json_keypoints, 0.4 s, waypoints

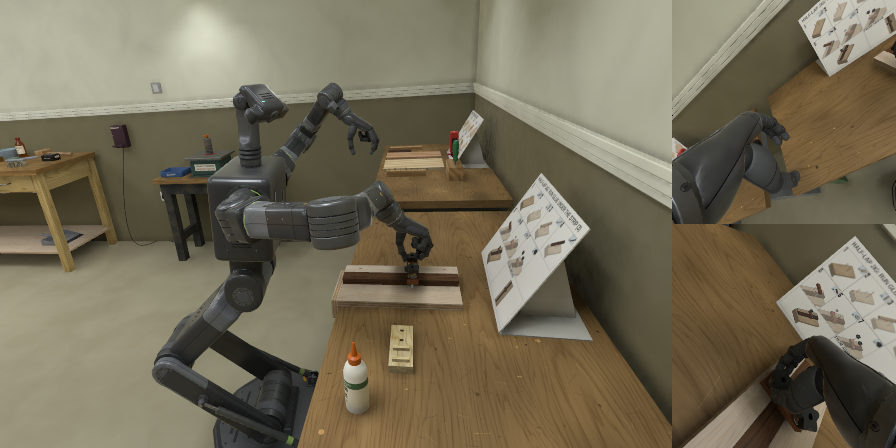R 473 -103 938, 1 0 -100, 96 27 1, 25, tips 15 25 124, 24 62 125, 6 68 124, -10 43 56, -22 42 51. L 349 312 1162, 0 0 -100, -100 7 0, 49, tips 15 -15 125, 23 -79 125, 6 -79 125, -10 -40 66, -21 -39 60. Base. Camera 339 -1164 1466, -7 93 -37, 100 4 -7
{"right": {"points": [472.2, -103.2, 1058.3, 451.7, -109.0, 938.1, 494.8, -97.1, 938.5], "thumb": [15.3, 25.4, 124.3], "index": [23.8, 62.5, 124.8], "middle": [5.9, 67.8, 124.0], "ring": [-10.5, 42.7, 56.2], "little": [-21.9, 41.8, 50.7]}, "left": {"points": [348.6, 312.0, 1281.6, 314.0, 314.8, 1161.7, 383.2, 309.6, 1161.6], "thumb": [15.2, -14.6, 124.7], "index": [23.5, -78.9, 125.2], "middle": [6.4, -79.0, 125.0], "ring": [-10.1, -40.1, 65.8], "little": [-21.1, -38.8, 59.6]}, "base": [0.0, 0.0, 0.000]}

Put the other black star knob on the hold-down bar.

{"right": {"points": [472.5, -103.0, 1059.0, 449.0, -109.5, 938.9, 497.4, -96.3, 939.1], "thumb": [15.3, 22.5, 124.5], "index": [24.1, 66.3, 125.1], "middle": [5.6, 70.8, 124.5], "ring": [-10.7, 43.0, 56.1], "little": [-21.4, 41.4, 51.0]}, "left": {"points": [348.7, 312.1, 1281.2, 314.1, 314.9, 1161.3, 383.0, 309.7, 1161.2], "thumb": [14.9, -14.5, 124.9], "index": [23.5, -78.8, 125.2], "ring": [-10.1, -40.1, 65.4], "little": [-20.9, -38.8, 59.7]}, "base": [-0.1, -0.1, 0.000]}
